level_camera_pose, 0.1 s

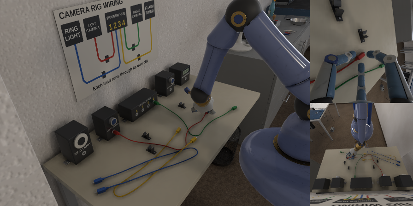R 210 637 937, 23 71 66, 93 -36 5, 31, tips 0 -24 147, 20 12 146, -21 12 146. Base. Camera 1456, -2 54 84, 100 5 0
R552659484523571566593464505031t500500500i500500500m500500500 B500500500

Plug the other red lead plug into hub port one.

R554660485527571565593464500032t500499500
